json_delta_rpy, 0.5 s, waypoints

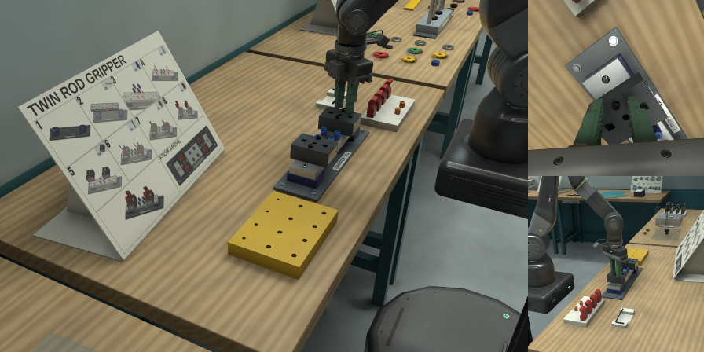R 411 74 94, 0 0 -100, -87 49 0, 26. Base. Camera 53 1173 616, 39 -75 -53, -88 -47 1

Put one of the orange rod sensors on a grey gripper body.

{"arm": {"position": {"x": -12.2, "y": -25.6, "z": 17.6}, "rotation": {"roll": -0.1, "pitch": 0.1, "yaw": 5.0}}, "base": {"forward": 0.0, "left": -0.2, "turn_left": 0.0}}
